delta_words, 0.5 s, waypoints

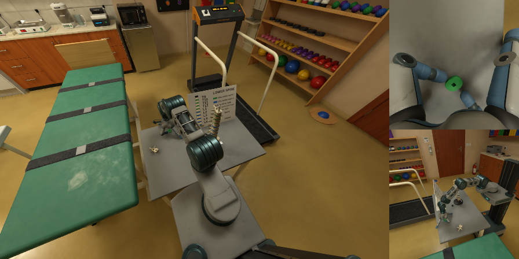R -206 864 663, 1 100 -1, 60 0 80, 42, tips 0 -31 128, 125 0 137, 0 31 127, -126 0 137. Base. Head -22 52. Camera 855, 0 78 62, 100 0 0

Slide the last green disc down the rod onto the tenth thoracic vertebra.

R right 1 down 3 tipleft 1 close 11t500506500i499500501m500495500r502500502 B500500500
